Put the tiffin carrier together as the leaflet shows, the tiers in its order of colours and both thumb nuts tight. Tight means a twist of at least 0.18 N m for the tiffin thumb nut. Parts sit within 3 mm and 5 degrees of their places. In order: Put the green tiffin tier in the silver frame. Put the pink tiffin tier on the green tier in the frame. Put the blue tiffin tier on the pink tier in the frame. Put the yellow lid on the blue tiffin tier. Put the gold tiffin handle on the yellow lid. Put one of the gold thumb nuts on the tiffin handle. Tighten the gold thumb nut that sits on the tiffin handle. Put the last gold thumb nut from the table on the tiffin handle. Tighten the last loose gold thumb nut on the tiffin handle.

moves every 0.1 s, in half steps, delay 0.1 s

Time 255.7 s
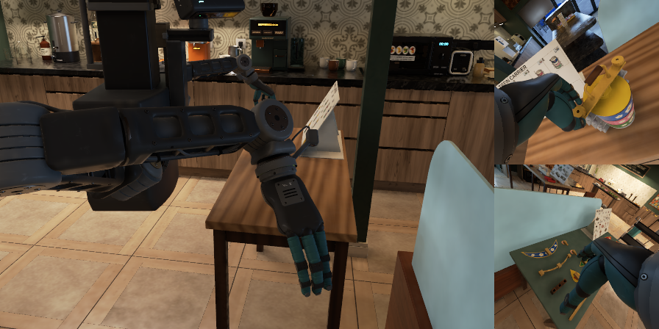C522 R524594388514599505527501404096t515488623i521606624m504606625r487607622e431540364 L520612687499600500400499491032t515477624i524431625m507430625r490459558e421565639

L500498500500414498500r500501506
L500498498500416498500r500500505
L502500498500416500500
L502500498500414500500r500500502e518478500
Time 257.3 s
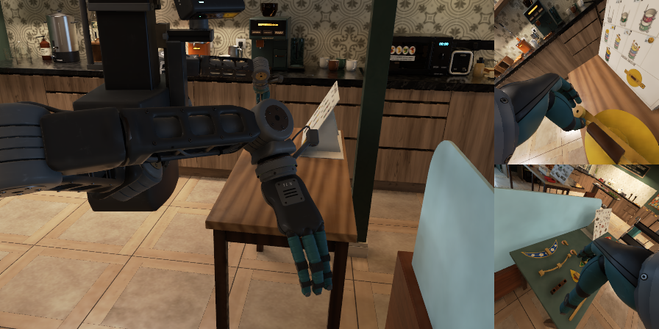C522 R524594388514599505527501404096t515488623i521606624m504606625r487607622e431540364 L520613687500600500490500400026t515474625i524432625m507433625r490460566e428558639

L498502502500506500500t501490497i499503499m499504498r500500497
L500500502500508500500t501488497i499505499m499506498
L500500502500516500500t501489497r500500497
L500500500500550500500r500500497
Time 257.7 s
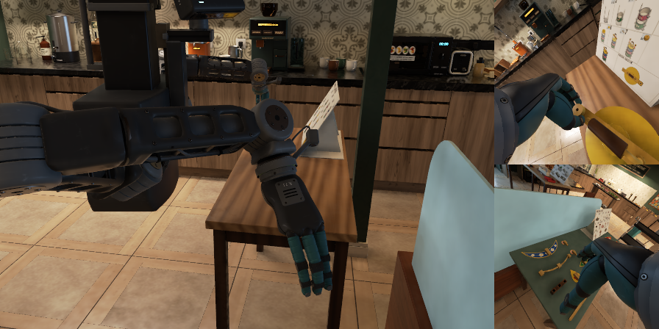C522 R524594388514599505527501404096t515488623i521606624m504606625r487607622e431540364 L519614687500600500484500401021t515471624i523434625m506436624r490460563e427557639

L498500498500586500500m500502499e448490485
L498500500500598500500r500500497
L498500500500590498500t499491498i500505499r500499497
L498500500500584498500m500504499
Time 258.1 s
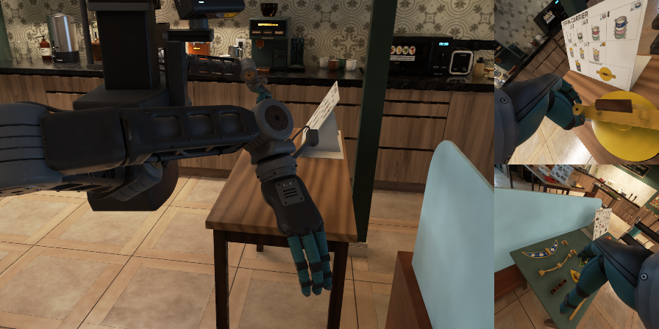C522 R524594388514599505527501404096t515488623i521606624m504606625r487607622e431540364 L519614687499600500431500428021t516470624i523433625m506435624r490459559e418556636

L500500500500582500500
L500500500500584500500i499506498r500499498
L500500500500586500500
L500500500500588500500
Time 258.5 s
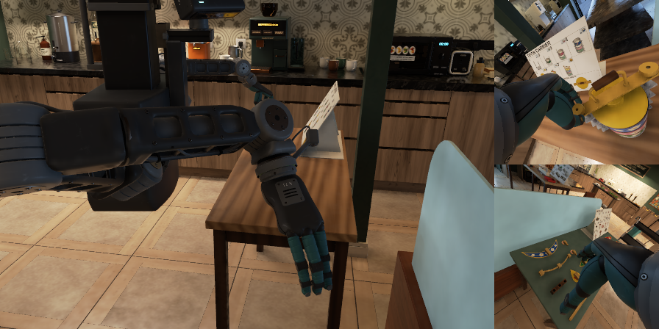C522 R524594388514599505527501404096t515488623i521606624m504606625r487607622e431540364 L519614687500600501401500485021t515470624i523433625m506435625r490458557e418563638

L500500500500592500500r500499499
L500500500500602500500
L500500500500606500500
L500500498500574500500
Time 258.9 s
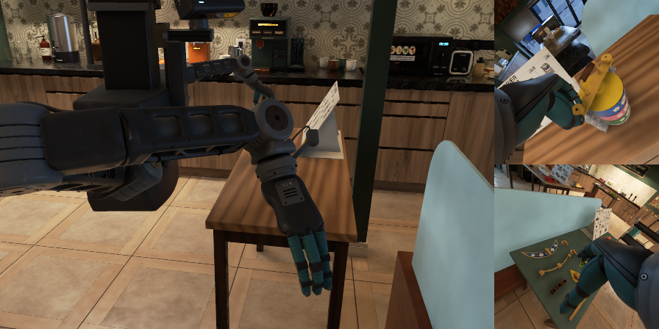C522 R524594388514599505527501404096t515488623i521606624m504606625r487607622e431540364 L519614687501600500414501551021t515470624i523434625m506435625r490457556e433571642

L500500498500532500500
hold
hold
hold
